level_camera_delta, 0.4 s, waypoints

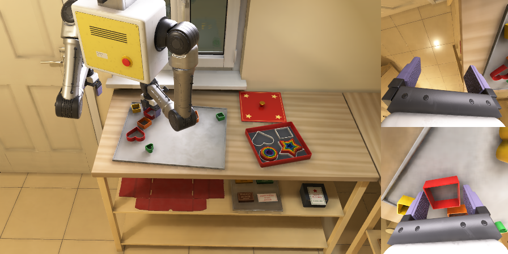R -204 1285 1474, 0 100 0, 78 0 -63, 74. L -513 1171 1507, 0 100 0, 92 0 -40, 94. Base. Camera 1319, 0 69 72, 100 0 0

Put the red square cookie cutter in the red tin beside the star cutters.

R500502502500500500497 L500501499 B500500500
